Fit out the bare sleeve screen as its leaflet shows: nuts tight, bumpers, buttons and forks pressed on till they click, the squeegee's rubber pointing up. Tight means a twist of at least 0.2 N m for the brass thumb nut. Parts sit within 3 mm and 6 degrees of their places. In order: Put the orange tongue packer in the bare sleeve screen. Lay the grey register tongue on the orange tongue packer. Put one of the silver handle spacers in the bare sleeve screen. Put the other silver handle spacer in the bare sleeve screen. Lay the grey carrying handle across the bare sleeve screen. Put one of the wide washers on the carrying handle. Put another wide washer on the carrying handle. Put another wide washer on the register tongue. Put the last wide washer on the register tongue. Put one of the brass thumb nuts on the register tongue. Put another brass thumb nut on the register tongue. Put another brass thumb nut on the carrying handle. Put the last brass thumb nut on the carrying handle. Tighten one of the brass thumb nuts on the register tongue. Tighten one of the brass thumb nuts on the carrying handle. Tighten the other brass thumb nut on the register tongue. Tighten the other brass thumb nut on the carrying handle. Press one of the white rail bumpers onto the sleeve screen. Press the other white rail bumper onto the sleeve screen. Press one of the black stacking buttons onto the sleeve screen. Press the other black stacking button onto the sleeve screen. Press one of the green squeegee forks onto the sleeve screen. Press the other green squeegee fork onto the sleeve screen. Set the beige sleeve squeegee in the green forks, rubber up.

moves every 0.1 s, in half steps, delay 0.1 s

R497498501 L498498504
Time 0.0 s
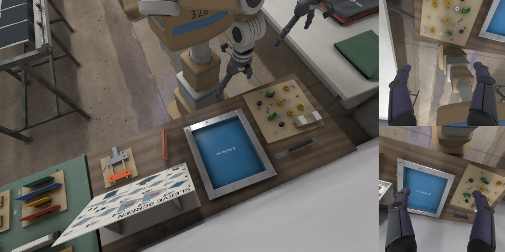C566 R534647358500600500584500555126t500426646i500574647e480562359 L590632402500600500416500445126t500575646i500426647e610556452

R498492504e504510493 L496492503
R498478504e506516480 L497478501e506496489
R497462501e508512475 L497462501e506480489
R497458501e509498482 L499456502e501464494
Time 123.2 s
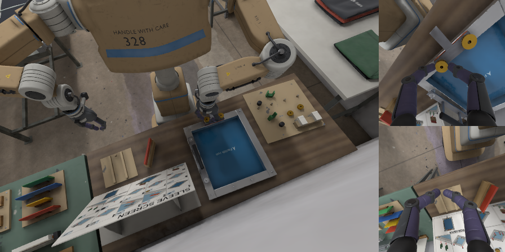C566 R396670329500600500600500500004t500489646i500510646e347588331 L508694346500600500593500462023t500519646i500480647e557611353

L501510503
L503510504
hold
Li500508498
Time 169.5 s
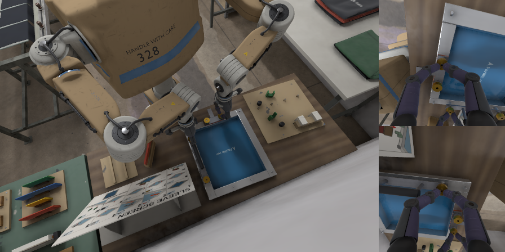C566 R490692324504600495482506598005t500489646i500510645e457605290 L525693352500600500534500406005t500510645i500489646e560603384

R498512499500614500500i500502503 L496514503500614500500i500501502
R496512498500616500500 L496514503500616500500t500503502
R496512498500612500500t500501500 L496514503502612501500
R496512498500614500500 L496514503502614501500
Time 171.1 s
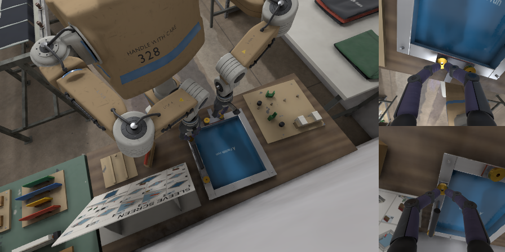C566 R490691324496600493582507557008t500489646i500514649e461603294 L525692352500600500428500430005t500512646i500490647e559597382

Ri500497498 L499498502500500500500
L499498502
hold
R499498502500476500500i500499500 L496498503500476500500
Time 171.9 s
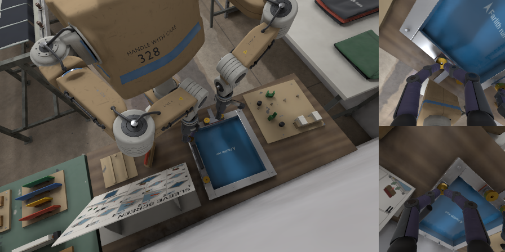C566 R490691324496600493540508591005t500489646i500511647e462601294 L525692352500600500477500403006t500511646i500489647e560601383

R498498504504390509500 L497498501498390499500
R499496502505390507500 L497498501498390499500
R497498501505390507500 L498498504500390500500
R497498501505392507500 L499498502500390500500
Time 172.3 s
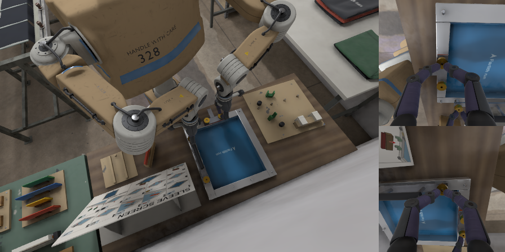C566 R490691324496600493458505591005t500489646i500511647e463597294 L525692352500600500557500418006t500511646i500489647e561606385

R496498503504390509500 L497498501501390498500
R497498501504388509500 L497498501501388498500
R499498502505390507500 L499498502500390500500
R497504501508414502500 L499504502500414500500
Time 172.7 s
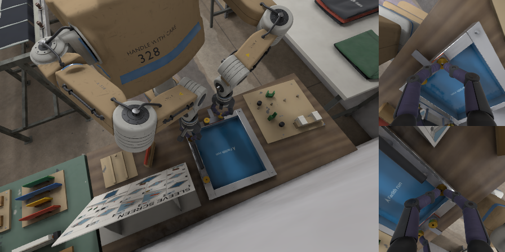C566 R490691324495600493405498530005t500489646i500511647e464593295 L525692352500600501599500487006t500511646i500489647e560610386

R497514496513460493500 L499514502498458499500
R494516495514514491500 L497516501500512500500
R493514496507568495500 L497514501500568500500
R496514498503602499500 L497514501500602500500
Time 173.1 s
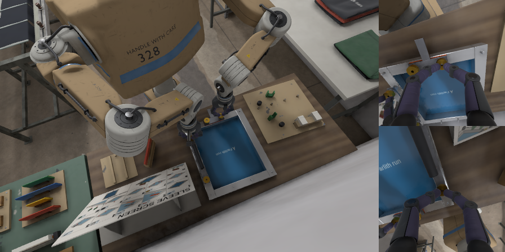C566 R490692324501600500401501515005t500489646i500510646e459595290 L525693352500600500600500502005t500511645i500490646e560610386

R496514498500612500500 L497514501502612501500
R496514498500616500500 L497514501502616501500t500500501i500500501
R496512498502614501500 L496512503502614501500
R496512498502612501500t500498501 L496512503502612501500
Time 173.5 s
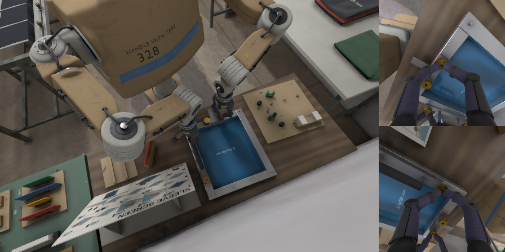C566 R490692324501600500436501576005t500490645i500511646e457599289 L525693352501600500577500436005t500511645i500489646e560607385

R496512500500616500500 L496512503501616503500i500501502
R496512500500616500500 L496512503501616503500t500501502
R498512499500614500500t500497502i500499502 L496514503500614500500
R498512499500614500500 L496514503500614500500
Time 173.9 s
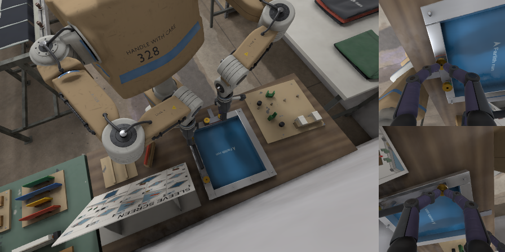C566 R490692324501600500523500597005t500490645i500511646e455605289 L525693352500600500494500400005t500510646i500489646e560602383

R498512499500614500500i500499502 L496514503502614501500
R496514498500614500500 L498514504502614501500
R497514496500614500500 L498514504502614501500t500502501
R496514495500614500500 L498514504500614500500
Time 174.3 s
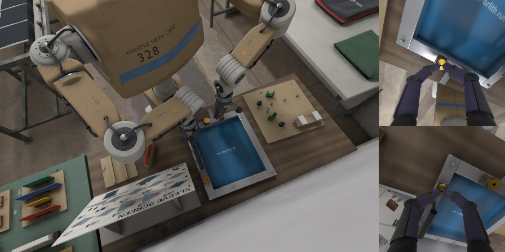C566 R490692324501600499582500557004t500489646i500510647e455608289 L525693352500600500429501430005t500510646i500489647e559599382

R495514497500614500500i500501501 L498514504500614500500
R496508498500592500500 L498508504502590501500t500502501
R496498498500544500500 L498498504502544501500
R496492500500488500500i500502501 L496494503500490500500
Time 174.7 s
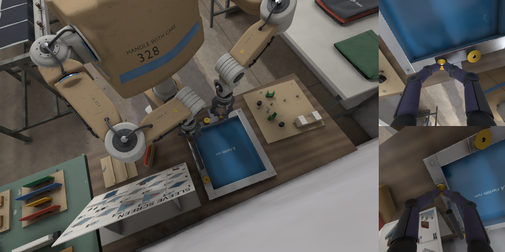C566 R490692324500600500599500484004t500489646i500509647e455610290 L525693352501600500400501498005t500511646i500490647e558594381

R496492503500434500500 L496494503500434500500
R497494505498400499500t500501500i500501500 L495494504500400500500t500500499i500500499
R498496504498390499500t500501499i500500499 L497496505498390499500t500499499i500500499
R499498502500388500500 L499498502498388499500
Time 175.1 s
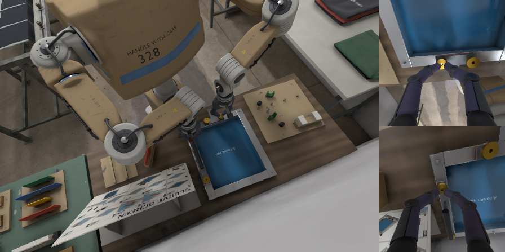C566 R490691324501600499595500532007t500488647i500511647e455607289 L525692352500600500412500452005t500512647i500490647e560597382

R499498502500388500500t500501499 L499500502500388500500
R497498501498388499500 L499498502501388498500
R499498502500390500500 L499498502501388498500
R497498501499390502500 L499498502500390500500
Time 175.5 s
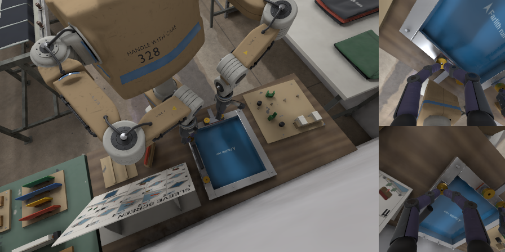C566 R490691324501600500549500587005t500489646i500510647e455604289 L525692352500600500467500405005t500511646i500490647e560601383

R499498502498388499500 L499498502498390499500
R498498504500390500500 L498498504498390499500
R497498501500392500500 L496498503500390500500
R499498502498388499500 L497498501500388500500
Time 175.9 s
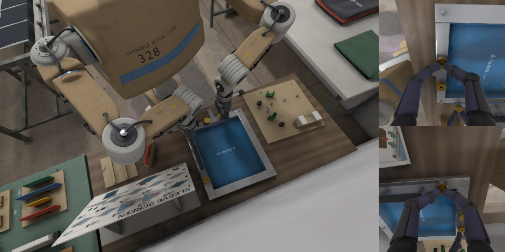C566 R490691324501600500458500591005t500489646i500510647e456600289 L525692352500600500557500418005t500511646i500490647e561607385

R497498501498390499500 L499498502500390500500
R499496502500390500500 L499498502500390500500
R499498502500390500500 L499500502501390498500
R499498502498414499500 L499498502501416498500
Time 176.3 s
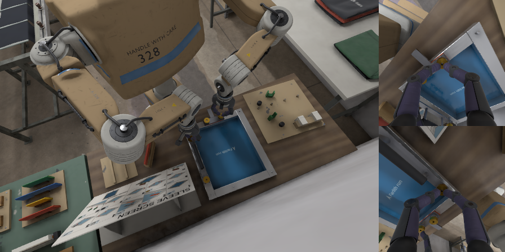C566 R490691324501600501405501530005t500489646i500510647e458597289 L525692352500600500599500487005t500511646i500490647e560610386

R497498501500458500500 L498498504500460500500
R497498501500490500500 L496498503500490500500
hold
hold
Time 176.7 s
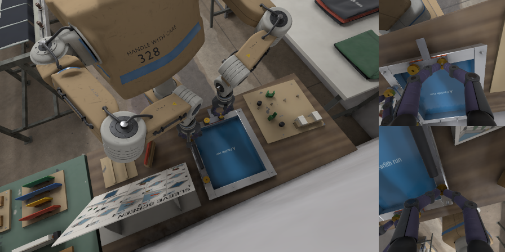C566 R490691324501600501400501501005t500489646i500510647e458596289 L525693352500600500599500516005t500511646i500490647e560610386

R499502502 L499502502
R497512501499502502500 L499514502
R497516501499526502500 L498516504499524502500
R496514500499570502500 L498514504499570502500i500499500
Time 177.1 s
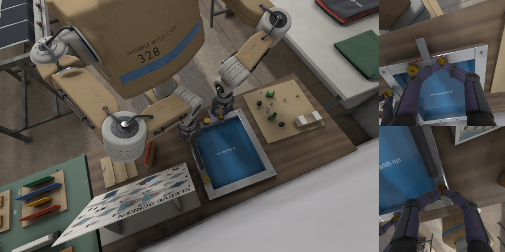C566 R490692324500600500400500504005t500489646i500511646e458597290 L525693352501600500599499514005t500511646i500490646e560610386

R496512500499602502500 L498514504500602500500
R496512500500612500500 L498512504500612500500i500499501
R496512500500612500500 L496512503502612501500
R497512501500614500500t500499501i500499501 L496512503502614501500t500500502
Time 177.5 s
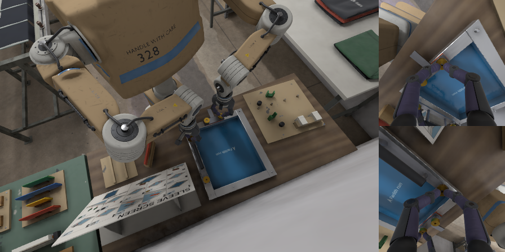C566 R490692324501600500428501570005t500489645i500511646e457602289 L525694352500600499583499444005t500511645i500489646e560607385

R497512501500612500500 L496512503502612501500
R497512501502614501500 L496512503500612500500t500501502
R497512501502616501500t500499502i500499502 L496512503502614501500
R498512499500614500500 L497514505502614501500i500500501
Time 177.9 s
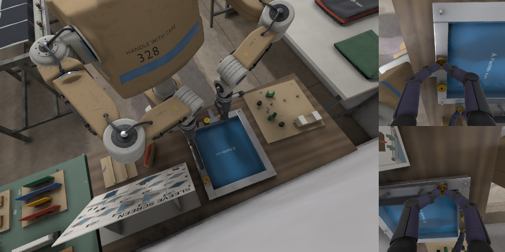C566 R490692324500600500503500600005t500489645i500511646e455606289 L525693352501600499515499401005t500510646i500489646e560603384

R498512499500612500500 L497514505502612501500t500503502
R498514499500614500500i500499501 L498512504502616501500i500501502
R498514499500612500500i500499501 L498512504500614500500
R498514499500614500500t500498501 L498514504500612500500t500504502
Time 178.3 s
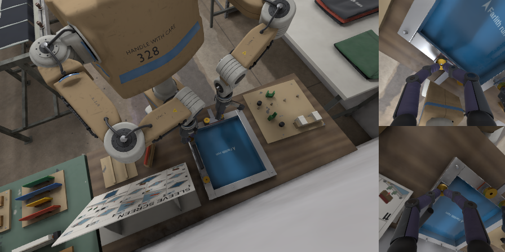C566 R490692324500600500576500565004t500490646i500510647e454610290 L525693352500600500436500423004t500510646i500489647e560598382

R496514498500614500500 L498514504500612500500
R496514498500612500500 L496514503502612501500i500500501
R496508498500590500500 L496508503502590501500t500504501
R497498501497544501500 L496498503500544500500
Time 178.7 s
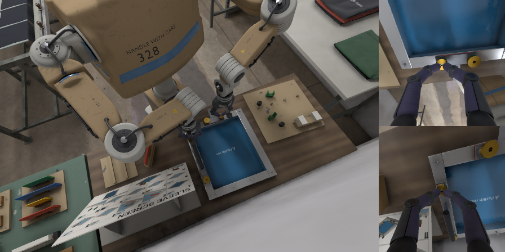C566 R490692324500600500600500497004t500489646i500509647e454610290 L525693352500600500401500485004t500510646i500490647e558595381

R497492501496488503500i500501501 L496492503500488500500
R496492503496432503500i500502500 L496492503500432500500
R497494505498400504500t500501499 L495494504500400500500t500499499i500500499
R497496505498392504500i500501499 L498498504498392499500t500498499
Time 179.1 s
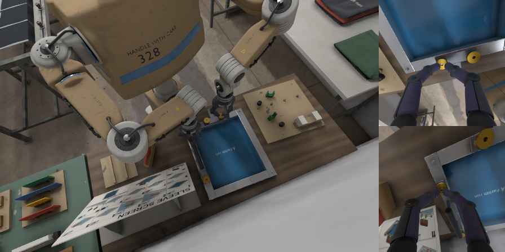C566 R490691323498600498600502502005t500488647i500510648e456607290 L525693352500600500402500480008t500514647i500489648e559594381

R498498504498390504500 L499498502498390499500
R499498502499390502500 L497498501500390500500t500498500
R499498502499388502500 L497498501500388500500t500499500
R497498501497390501500 L499498502500390500500
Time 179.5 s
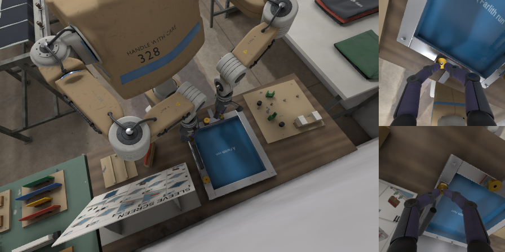C566 R490691324499600496557504582005t500489646i500510647e458603291 L525692352500600500458500409005t500511646i500490647e560601384

R497498501498392499500 L499498502500392500500
R497498501500390500500 L498498504500390500500
R497498501500388500500 L496500503500388500500
R497498501500388500500 L497498501500388500500
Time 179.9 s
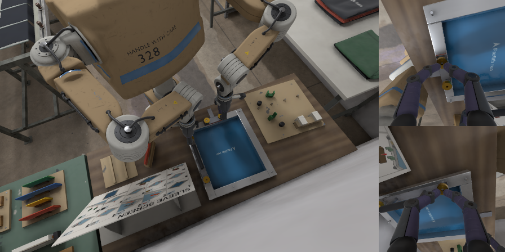C566 R490691324503600495490505599005t500489646i500511647e458601290 L525692352500600500528500404005t500511646i500490647e561604385

R497498501499390502500 L499498502500390500500
R499496502499390502500 L499498502500390500500
R499498502500386500500 L499498502500386500500
R499498502500388500500 L499498502500388500500
